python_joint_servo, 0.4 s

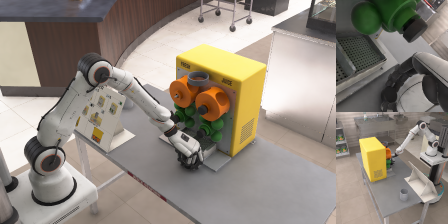R joints 9 36 109 -78 38 106, 634 -195 24, -1 0 -100, 40 -91 0, 33, tips 21 39 177, 34 93 178, 9 93 178, -14 57 86, -30 57 77. Torso joints 505. Base. Camera -298 -970 1135, 60 58 -56, 69 -72 -1
arm.servo_j([0.162, 0.627, 1.899, -1.368, 0.665, 1.848])
arm.gripper.move(0.033)
arm.move_thumb(0.021, 0.039, 0.177)
arm.move_index(0.034, 0.093, 0.178)
arm.move_middle(0.009, 0.093, 0.178)
arm.move_ring(-0.014, 0.057, 0.086)
arm.move_little(-0.030, 0.057, 0.077)
torso.move(0.505)
base.move(0.000, 0.000, 0.000)

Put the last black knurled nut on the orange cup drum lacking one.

arm.servo_j([0.176, 0.523, 1.920, -1.195, 0.695, 1.716])
arm.gripper.move(0.018)
arm.move_thumb(0.022, 0.053, 0.174)
arm.move_index(0.033, 0.084, 0.176)
arm.move_middle(0.009, 0.087, 0.176)
arm.move_ring(-0.015, 0.059, 0.080)
arm.move_little(-0.030, 0.058, 0.072)
